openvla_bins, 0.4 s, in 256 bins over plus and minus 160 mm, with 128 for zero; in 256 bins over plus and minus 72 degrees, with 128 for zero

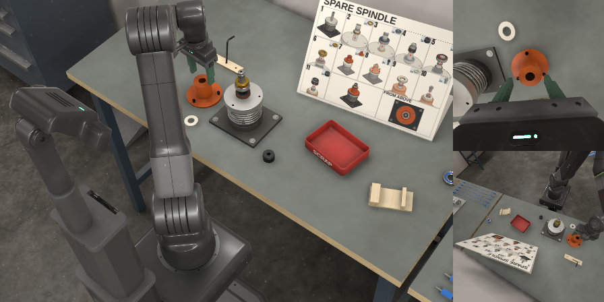R -73 -228 1796, 9 62 78, -71 -52 48, 66. Base. Camera 1349, -9 -62 -78

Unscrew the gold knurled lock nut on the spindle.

146 113 76 134 170 181 152 128 128 128
